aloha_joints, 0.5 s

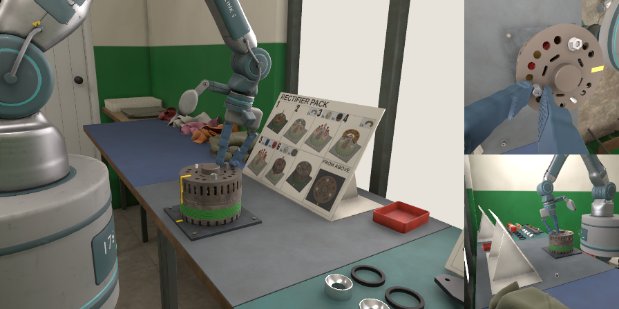R joints -29 35 114 11 45 -68, 400 244 133, -26 1 -97, -96 2 26, 17. Torso joints 255. Camera 328 -632 399, 10 96 -27, 99 -11 0
[-0.507, 0.606, 1.984, 0.195, 0.785, -1.193, 0.19, 0.255]

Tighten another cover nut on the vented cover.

[-0.550, 0.615, 1.968, 0.076, 0.814, -1.402, 0.19, 0.255]
